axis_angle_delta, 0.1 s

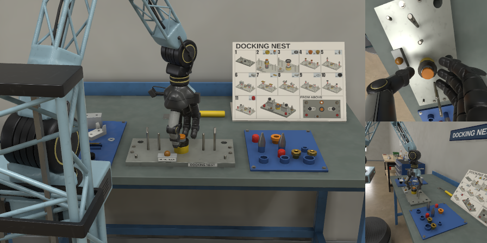R 532 -244 64, 0 -1 -100, 97 -23 0, 54, tips 0 -40 176, 30 37 178, 0 38 178, -30 36 178. Base. Camera -911 -462 750, 91 13 -40, 14 -99 -1

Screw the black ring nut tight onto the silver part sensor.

position: 0.0 -0.1 0.0; rotation: 0.02 0.01 1.00 25.4; gripper: 5.3; thumb: 0.0 0.0 0.0; index: 0.0 0.0 0.0; middle: 0.0 0.0 0.0; ring: 0.0 0.1 0.0
base: 0.0 0.0 0.0
